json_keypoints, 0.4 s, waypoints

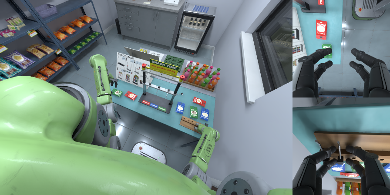R 488 -327 33, 47 -9 -88, 4 100 -8, 21, tips 18 -19 147, 18 18 146, -18 19 147, -18 -19 147. L 404 463 288, 0 0 -100, -100 0 0, 45, tips 18 31 146, 18 -30 146, -18 -30 146, -18 30 146. Base. Camera 94 28 914, 47 21 -86, 40 -92 0
{"right": {"points": [431.7, -316.1, 138.1, 487.5, -347.4, 34.4, 489.0, -306.1, 31.1], "thumb": [18.3, -19.0, 146.7], "index": [18.4, 18.4, 146.0], "middle": [-18.4, 18.6, 146.8], "ring": [-18.4, -18.6, 146.5]}, "left": {"points": [404.1, 463.0, 408.1, 371.6, 462.9, 288.1, 437.1, 463.1, 288.2], "thumb": [18.5, 31.1, 146.0], "index": [18.4, -30.4, 146.2], "middle": [-18.4, -30.2, 146.4], "ring": [-18.4, 30.0, 146.2]}, "base": [0.0, 0.0, 0.000]}

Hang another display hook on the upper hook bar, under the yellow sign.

{"right": {"points": [431.3, -319.5, 137.1, 487.1, -345.4, 33.0, 488.3, -314.7, 30.5], "thumb": [18.3, -12.2, 146.7], "index": [18.4, 13.3, 146.9], "middle": [-18.4, 11.9, 146.8], "ring": [-18.4, -12.3, 146.6]}, "left": {"points": [404.4, 462.9, 408.2, 371.9, 462.8, 288.1, 437.0, 463.0, 288.2], "thumb": [18.4, 30.9, 146.0], "index": [18.4, -30.1, 146.2], "middle": [-18.4, -30.3, 146.3], "ring": [-18.4, 29.4, 146.0]}, "base": [0.1, 0.0, 0.000]}
